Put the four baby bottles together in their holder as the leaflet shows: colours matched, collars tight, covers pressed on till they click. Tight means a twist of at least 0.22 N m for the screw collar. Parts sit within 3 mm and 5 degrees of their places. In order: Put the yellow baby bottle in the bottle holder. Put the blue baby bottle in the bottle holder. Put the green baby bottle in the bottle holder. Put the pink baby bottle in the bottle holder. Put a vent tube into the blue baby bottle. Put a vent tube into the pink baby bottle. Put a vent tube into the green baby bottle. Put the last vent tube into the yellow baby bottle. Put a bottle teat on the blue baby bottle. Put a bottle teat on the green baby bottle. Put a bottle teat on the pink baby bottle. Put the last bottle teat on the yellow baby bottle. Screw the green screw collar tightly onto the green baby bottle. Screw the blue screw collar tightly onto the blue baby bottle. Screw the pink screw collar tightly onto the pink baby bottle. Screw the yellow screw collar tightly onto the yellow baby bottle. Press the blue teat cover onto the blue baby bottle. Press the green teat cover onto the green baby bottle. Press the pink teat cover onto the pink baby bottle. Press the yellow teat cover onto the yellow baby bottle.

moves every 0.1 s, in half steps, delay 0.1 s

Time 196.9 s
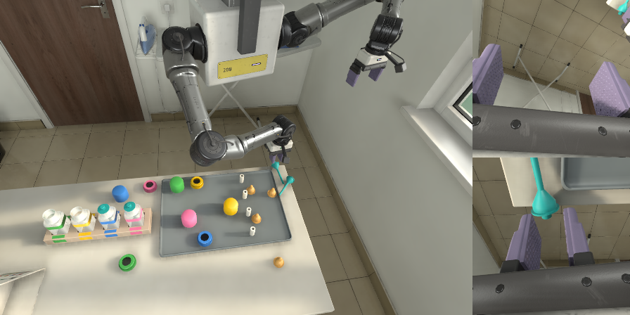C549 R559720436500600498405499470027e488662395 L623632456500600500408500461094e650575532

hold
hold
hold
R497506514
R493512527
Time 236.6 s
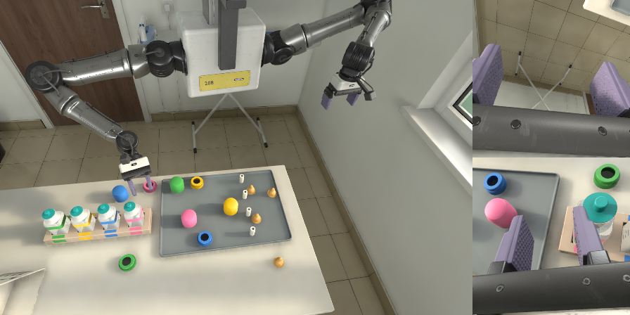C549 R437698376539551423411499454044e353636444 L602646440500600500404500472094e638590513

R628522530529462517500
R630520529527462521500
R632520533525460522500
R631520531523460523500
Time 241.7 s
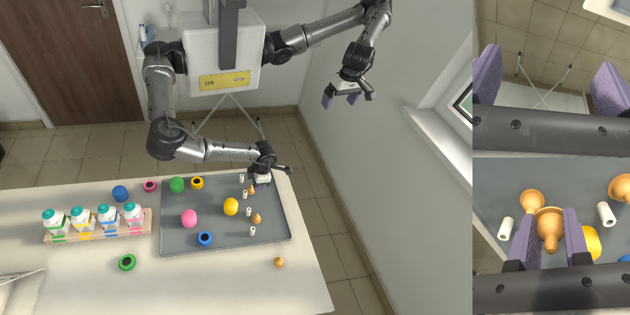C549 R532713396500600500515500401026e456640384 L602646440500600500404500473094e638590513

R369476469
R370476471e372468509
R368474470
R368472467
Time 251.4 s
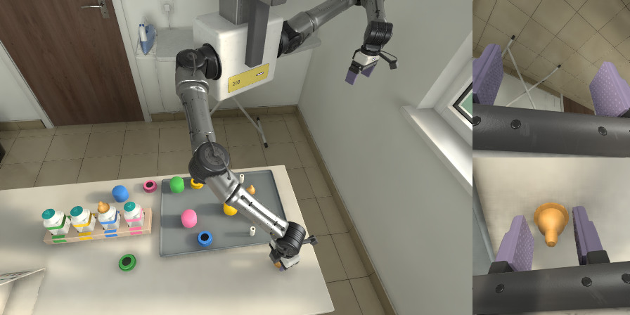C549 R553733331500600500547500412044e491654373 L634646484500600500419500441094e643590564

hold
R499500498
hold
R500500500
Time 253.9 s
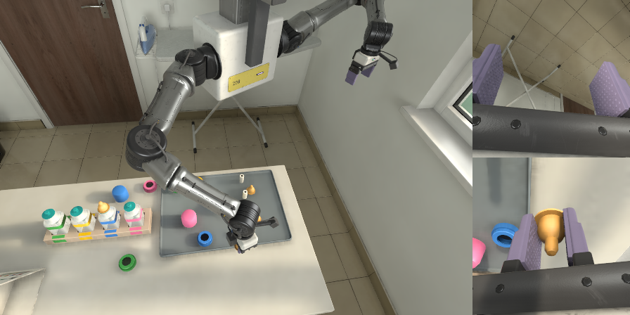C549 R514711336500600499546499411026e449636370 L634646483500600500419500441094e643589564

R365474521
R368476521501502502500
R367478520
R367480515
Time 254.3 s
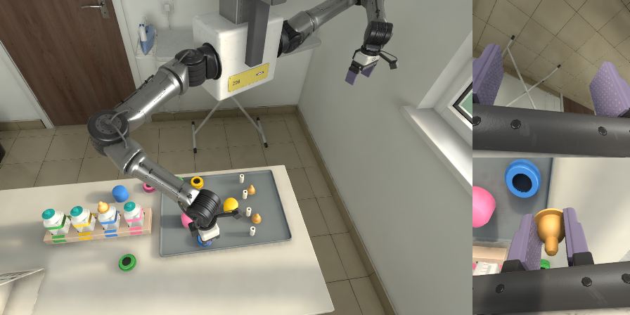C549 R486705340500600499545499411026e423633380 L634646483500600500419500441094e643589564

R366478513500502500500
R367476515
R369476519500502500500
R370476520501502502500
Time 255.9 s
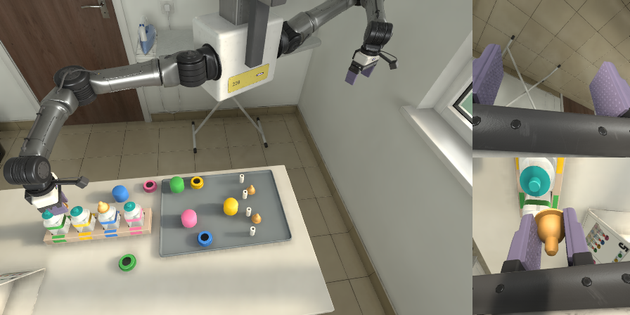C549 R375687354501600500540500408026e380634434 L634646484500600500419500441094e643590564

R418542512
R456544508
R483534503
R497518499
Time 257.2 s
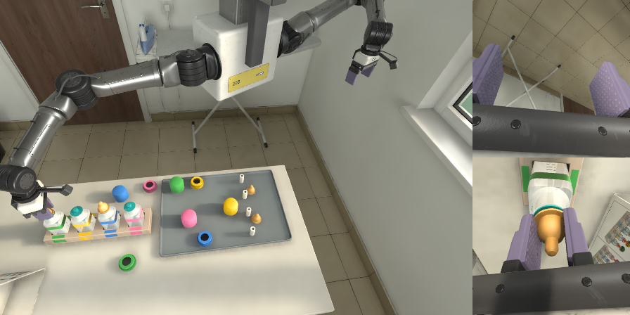C549 R361701356500600500538500408026e381636432 L634646483500600500419500441094e643589564

hold
hold
R500502500500500500515
R500502500500500500514
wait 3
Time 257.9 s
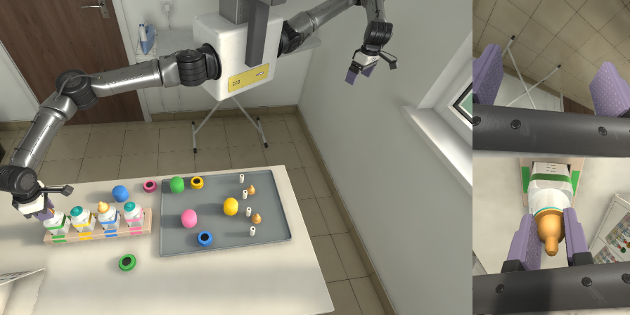C549 R361702356499600499539500408026e381636433 L634646483500600500419500441094e643589564

hold
hold
hold
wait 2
R500476500500500500504
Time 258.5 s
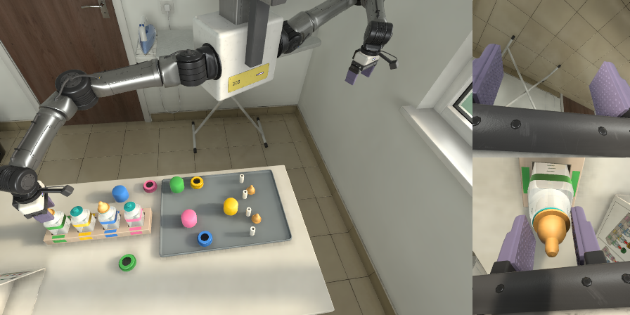C549 R361702356500600499539500408040e381636433 L634646483500600500419500441094e643589564

R503450501
R518428503500506500500
R544420504502512499500e493486523
R582436509502514499500e493494530
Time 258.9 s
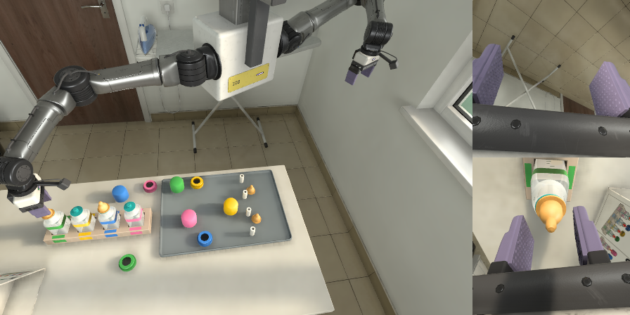C549 R363691356499600499536499407044e380634435 L634646483500600500419500441094e643589564

R617464511500516500500e493498527
R633494515500516500500e496498516
R635514514502514499500e499500503
R634524513502512499500e503502489
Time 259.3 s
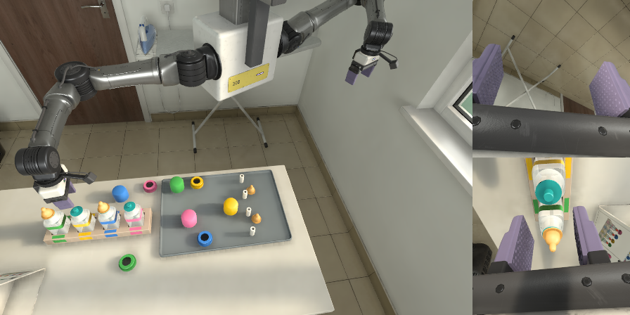C549 R387685359499600499526500403044e379633440 L634646484500600500419500441094e643589564

R634528510502512499500e505504478
R637530511501512497500e508500467
R639534510501512497500e513498455
R637534513502512499500e516498446
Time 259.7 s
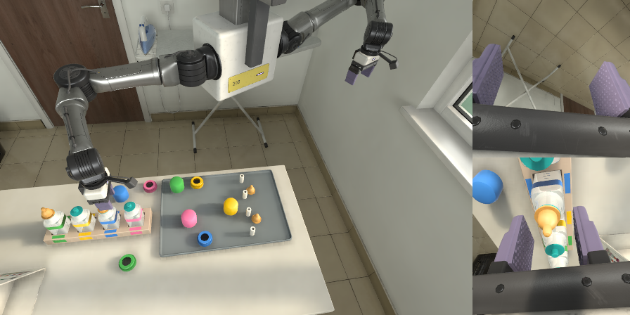C549 R414690361499600500517500402044e380633436 L634646483500600500419500441094e643590564

R637532513500512500500e523498434
R633532515499512498500e529500429
R631530512501512497500e537498419
R630528510501512497500e547498411
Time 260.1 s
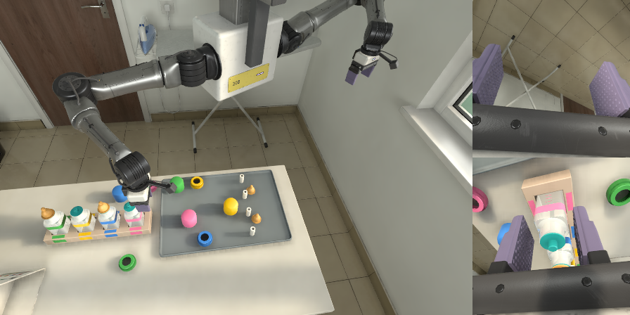C549 R442697364499600499509499400044e385633423 L634646483500600500419500441094e643589564

R633524508500512500500
R632526509500512500500
R631528512502512499500
R631530512501512497500
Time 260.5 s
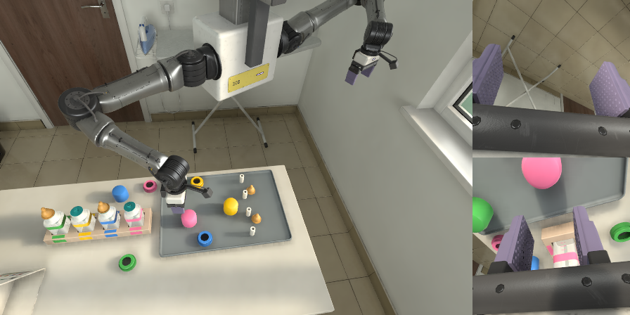C549 R469702366499600500500500400044e397632403 L634646483500600500419500441094e643589564

R633532511499512498500e604506405
R633532508500512500500e616506409
R632530509500512500500e622508419
R631532512500512500500e626514431
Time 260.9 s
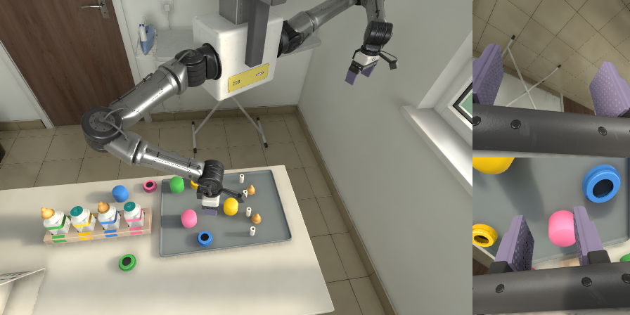C549 R496709369499600500491500400044e418633384 L634646483500600500419500441094e643589564

R630534515499512498500e629520443
R623536510499510498500
R607536508501510497500
R573534505502508499500
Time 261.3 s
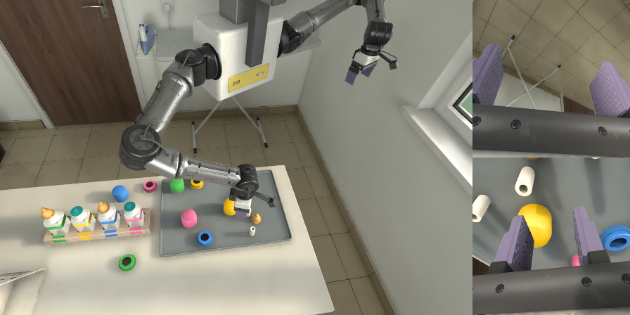C549 R523716371499600500483500401044e444637372 L634646483500600500419500441094e643589564

R540530504500506500500
R513518502
R502506499
hold
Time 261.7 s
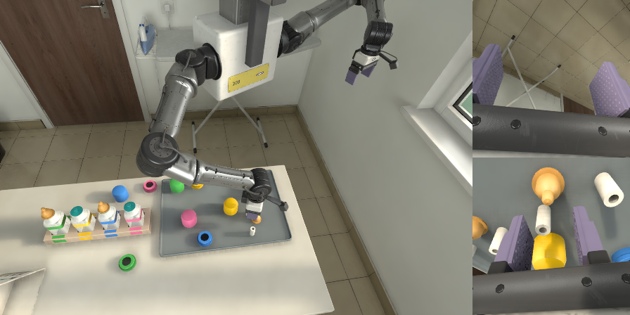C549 R530721372499600500479500402044e456642369 L634646484500600500419500441094e643589564

hold
hold
R500500500
R509504499
R524510497
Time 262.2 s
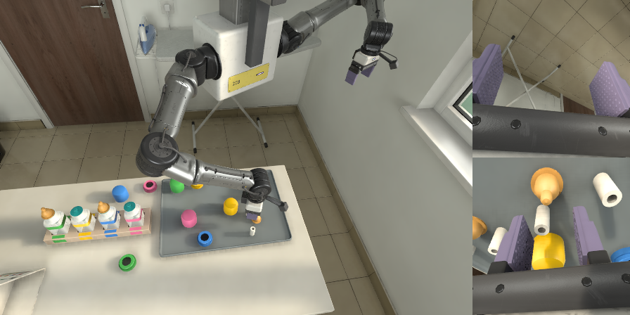C549 R530721372499600500480500402044e456642369 L634646483500600500419500441094e643589564

R530520496
R524530497
R509540499
R500542500
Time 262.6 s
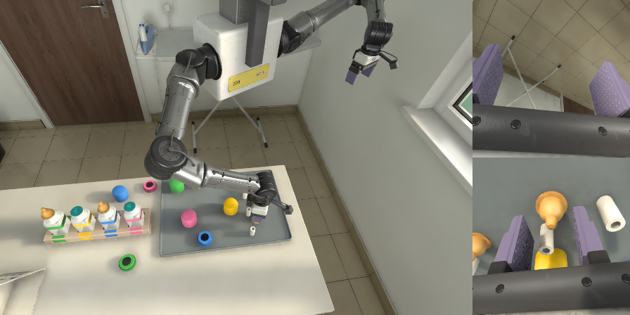C549 R536726371499600500480500402044e461644369 L634646483500600500419500441094e643589564

R497536502500500500475e510512501
R498524501
R500512500
hold
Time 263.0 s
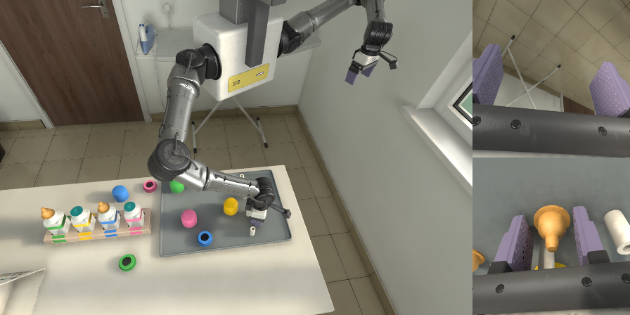C549 R535733372499600500480500402041e463647369 L634646483500600500419500441094e643589564

hold
hold
hold
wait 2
R500484500500500500490
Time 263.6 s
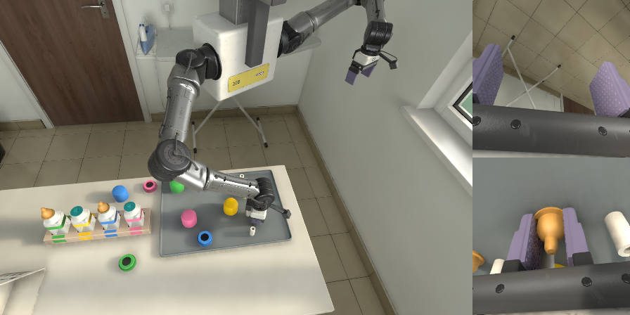C549 R535733372499600500480500402026e463648370 L634646483500600500419500441094e643589564

R501468502
R502452499
R500446500
R500456500
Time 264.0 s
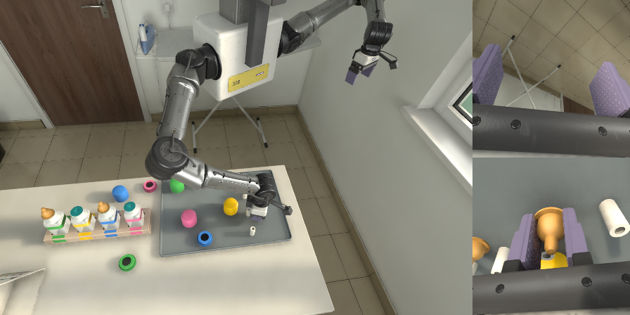C549 R535726372499600500480500402026e462645369 L634646483500600500419500441094e643589564

R500474500
R500490500
hold
hold
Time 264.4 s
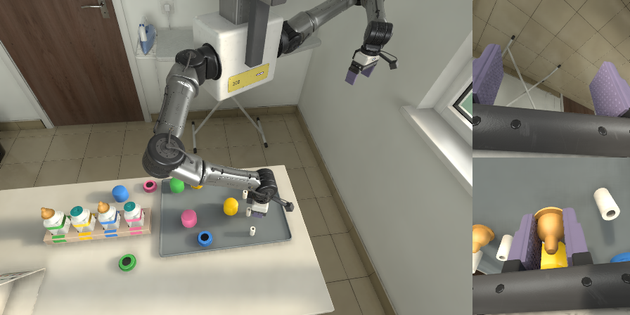C549 R535721372499600500480500402026e460642369 L634646483500600500419500441094e643589564

R481486500
R457472498500498500500
R421460494
R396460495500498500500e397468523
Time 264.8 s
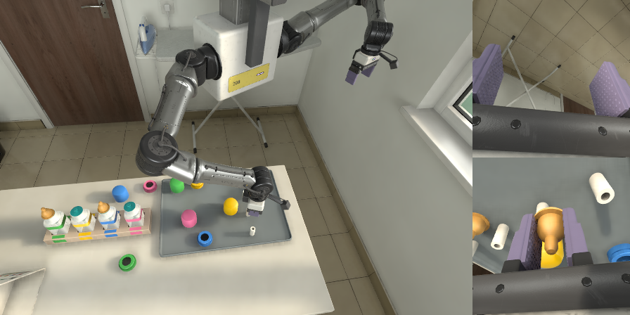C549 R529717371499600500481500402026e455640369 L634646484500600500419500441094e643589564

R378462495500498500500
R372466493
R368466494501498502500
R368462494501496502500
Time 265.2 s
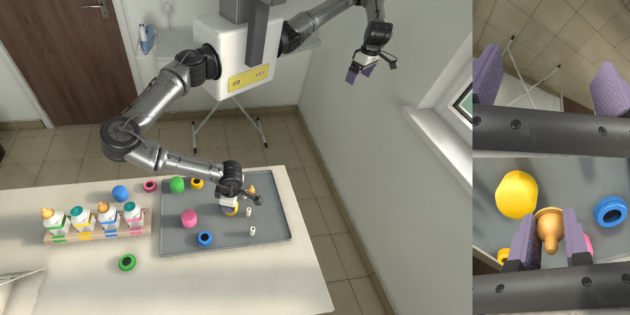C549 R504709370500600500482500402026e431635376 L634646483500600500419500441094e643590564

R369464495
R370468494500498500500
R369468495500498500500
R369466495
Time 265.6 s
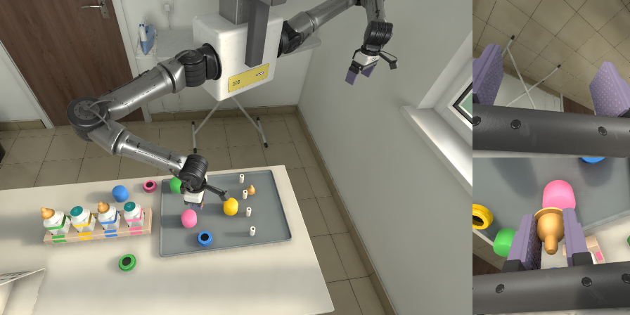C549 R477702368500600500484500401026e406632393 L634646483500600500419500441094e643590564

R368464494501498502500
R370464490500496500500e435508605
R371470491e444512601
R372478493500498500500e457512591
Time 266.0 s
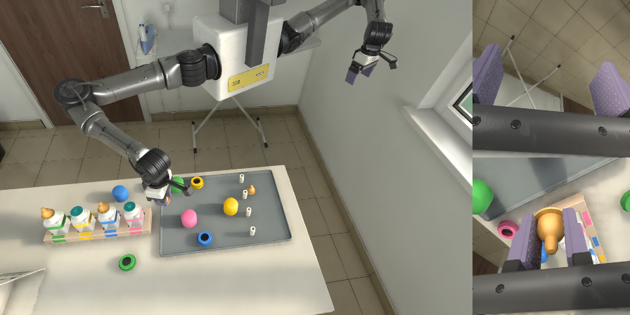C549 R450694366500600500486500401026e389632415 L634646483500600500419500441094e643590564

R380492495501498502500e470508574
R398504494499498503500
R431516495
R466522497498498501500
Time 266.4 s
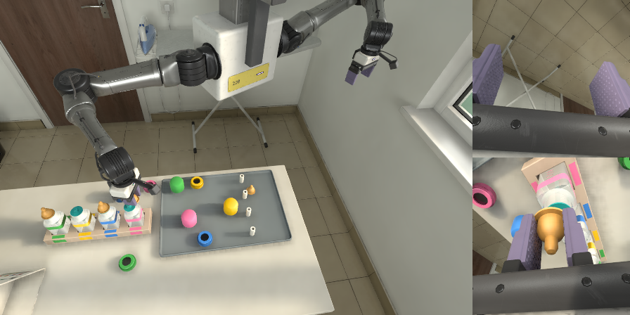C549 R427693365500600500487500401026e382634431 L634646483500600500419500441094e643589564

R489516497
R497506499
hold
hold
R501512497
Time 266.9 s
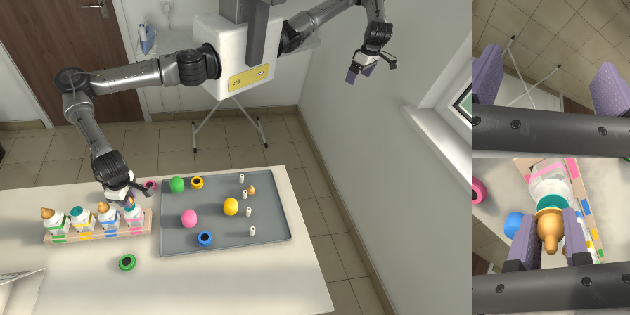C549 R424696365500600500488500401026e381634433 L634646483500600500419500441094e643589564

R498524497
R499528498
R498524501
R498514501
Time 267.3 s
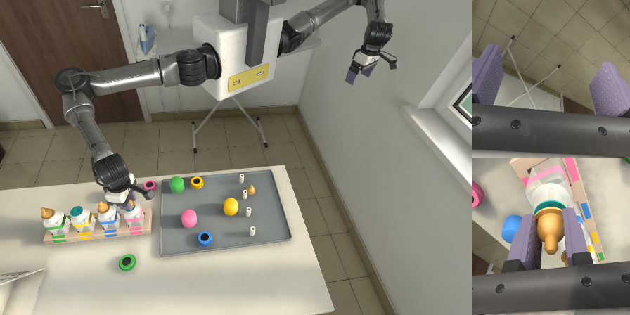C549 R424699364500600500488500401026e381634432 L634646483500600500419500441094e643589564

hold
hold
R500500500501500502514
hold
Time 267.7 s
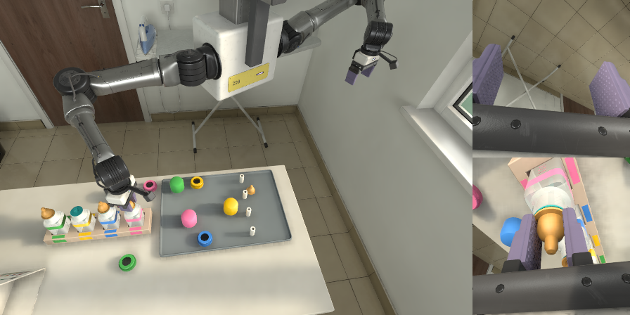C549 R424701365500600500488500401026e381634432 L634646483500600500419500441094e643589564

hold
hold
hold
hold
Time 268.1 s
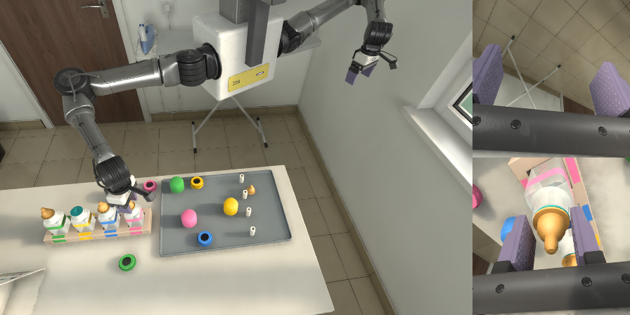C549 R424701365499600500488500401040e381634431 L634646483500600500419500441094e643589564

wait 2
R500478500500500500504
R503460501e498508508
R513464502500498500500e499506503
R532482506502496499500
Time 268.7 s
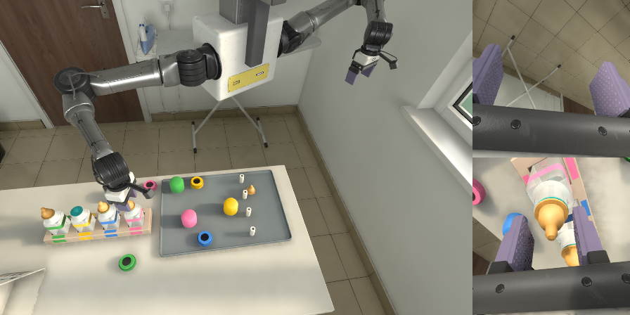C549 R424696365499600500488500401044e381634432 L634646483500600500419500441094e643589564

R566500512502492499500
R594510516500490500500
R617520520500486500500
R630524522499486498500
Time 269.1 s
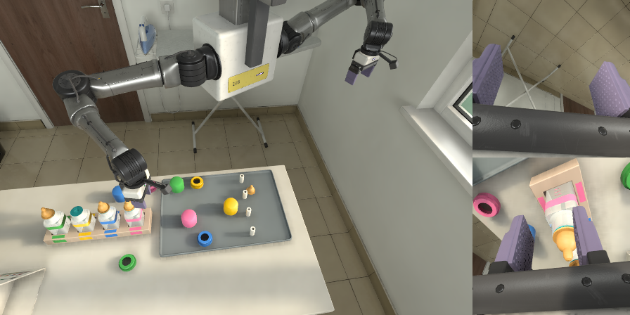C549 R439696367499600500494500400044e383634427 L634646483500600500419500441094e643590564

R634524524500486500500
R632524525500486500500
R631528528500486500500
R631532531501486497500
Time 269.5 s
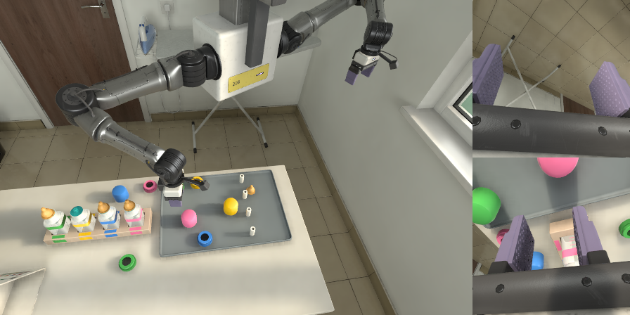C549 R466702373499600500504500400044e393632408 L634646483500600500419500441094e643590564

R631532535501486497500e598502396
R631532540500484500500e616502397
R627528545500484500500e622504408
R623528552502486499500e624516423
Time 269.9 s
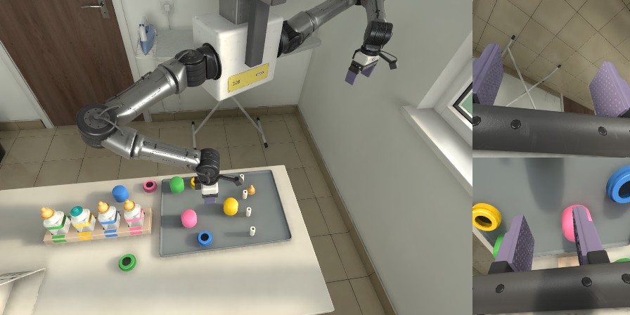C549 R493708381499600500515500401044e414633387 L634646483500600500419500441094e643589564

R617524562501486497500e627516435
R612528570500486500500
R602532572500486500500
R585536568500486500500
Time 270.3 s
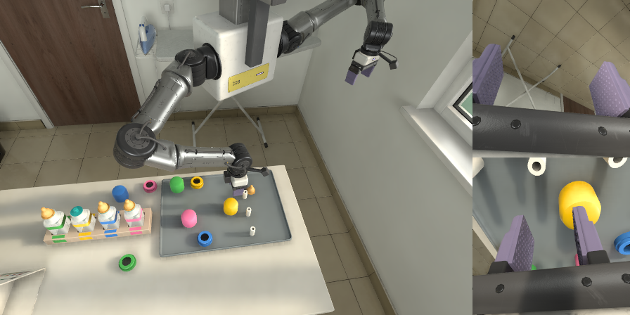C549 R517714394499600500525500403044e441637373 L634646483500600500419500441094e643589564

R552536548501490497500
R525534527501494497500
R507522508500496500500
R501508502500498500500
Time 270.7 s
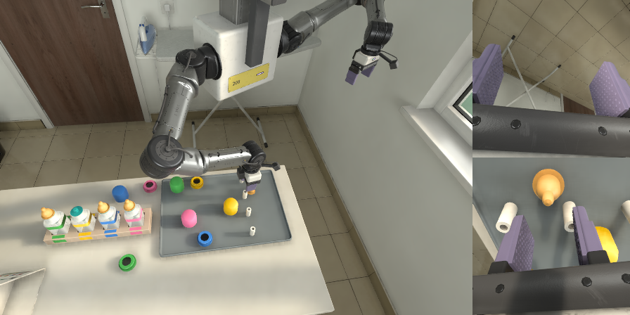C549 R527721403500600500531500405044e458644369 L634646484500600500419500441094e643589564

hold
hold
hold
hold
R512504504
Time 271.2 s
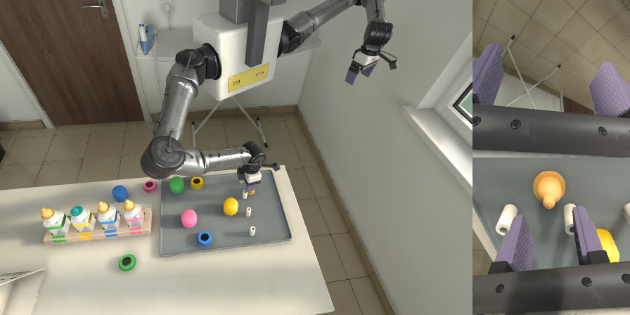C549 R527722403500600500531500405044e459645369 L634646483500600500419500441094e643589564

R521510508
R521520508
R512526504
R503530501e514510501
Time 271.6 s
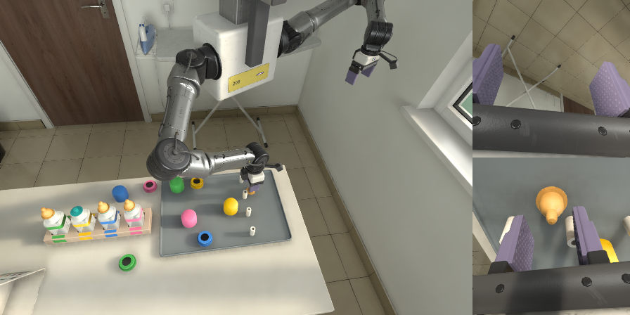C549 R531725404500600500532500405044e463646369 L634646483500600500419500441094e643589564

R499530498e508512502
R499528498e507514503
R498526501500500500475
R498520501
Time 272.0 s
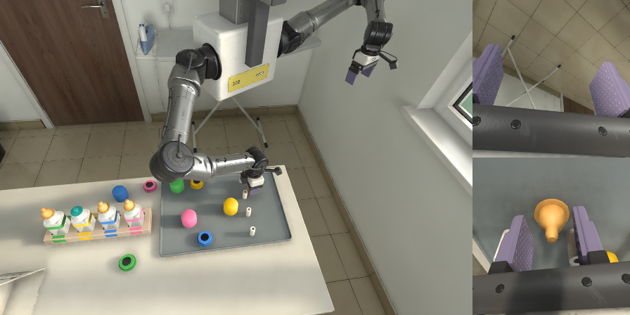C549 R531731404500600500531500405044e465649370 L634646483500600500419500441094e643589564

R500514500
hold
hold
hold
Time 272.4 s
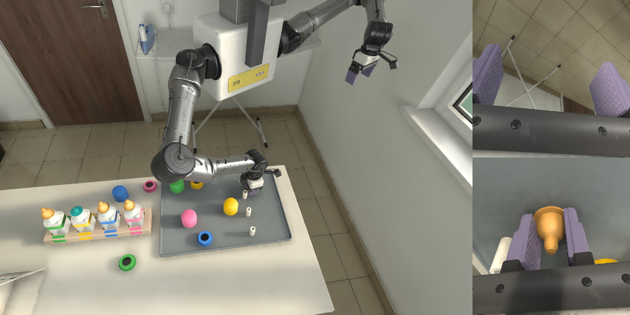C549 R531733404500600500531500405027e465651370 L634646483500600500419500441094e643589564

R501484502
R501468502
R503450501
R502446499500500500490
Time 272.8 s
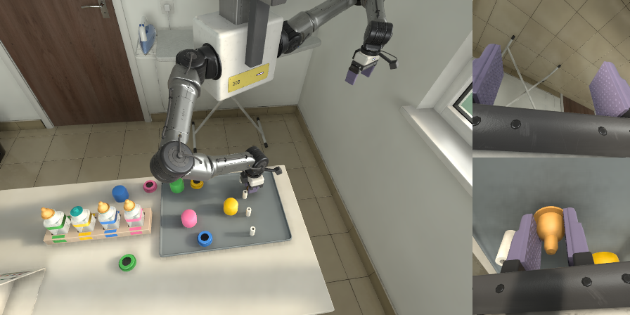C549 R531729405500600500531500405027e465649370 L634646483500600500419500441094e643589564

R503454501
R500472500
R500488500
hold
